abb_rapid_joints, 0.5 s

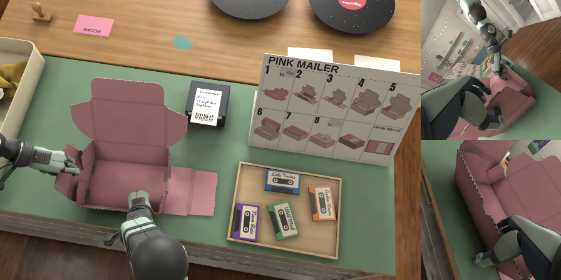R joints 140 -3 24 123 14 15 2, 460 -71 15, -6 -1 -100, 97 25 -6, 36, tips 13 5 106, 12 71 103, 5 37 59, -8 34 52. L joints 122 33 40 82 0 -55 -93, 530 105 119, -2 -23 -97, 6 97 -23, 18, tips 14 -18 91, 14 -61 92, 5 -36 62, -8 -34 56. Torso joints 618. Base. Camera 225 -263 1100, 38 0 -92, 1 -100 1
T_ROB_R: MoveAbsJ [140.4,-2.7,23.7,123.0,14.4,14.9,1.5], vmax, fine, tool0;
T_ROB_R: g_MoveTo 36.1;
T_ROB_R: Set_thumb [13.0,5.2,105.9];
T_ROB_R: Set_index [12.2,71.2,103.1];
T_ROB_R: Set_middle [5.1,36.5,59.2];
T_ROB_R: Set_ring [-8.4,33.9,52.4];
T_ROB_L: MoveAbsJ [122.4,32.7,40.2,82.3,0.0,-55.3,-92.5], vmax, fine, tool0;
T_ROB_L: g_MoveTo 18.4;
T_ROB_L: Set_thumb [13.8,-17.7,90.6];
T_ROB_L: Set_index [13.7,-61.0,91.7];
T_ROB_L: Set_middle [5.4,-36.3,62.0];
T_ROB_L: Set_ring [-8.4,-33.6,56.0];
Set_torso [617.9];
Set_base [0.0,0.0,0.0];

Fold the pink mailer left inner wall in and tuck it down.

T_ROB_R: MoveAbsJ [139.5,-2.9,23.5,122.4,14.4,13.7,1.4], vmax, fine, tool0;
T_ROB_R: g_MoveTo 36.0;
T_ROB_R: Set_thumb [13.0,6.2,104.9];
T_ROB_R: Set_index [13.2,71.2,102.1];
T_ROB_R: Set_middle [5.1,37.4,55.6];
T_ROB_R: Set_ring [-8.4,34.9,49.4];
T_ROB_L: MoveAbsJ [121.8,29.2,45.2,83.3,4.3,-51.6,-90.8], vmax, fine, tool0;
T_ROB_L: g_MoveTo 18.0;
T_ROB_L: Set_thumb [13.9,-18.3,90.0];
T_ROB_L: Set_index [13.4,-61.1,91.7];
T_ROB_L: Set_middle [5.4,-36.3,62.4];
T_ROB_L: Set_ring [-7.9,-33.7,55.7];
Set_base [0.2,0.0,0.0];
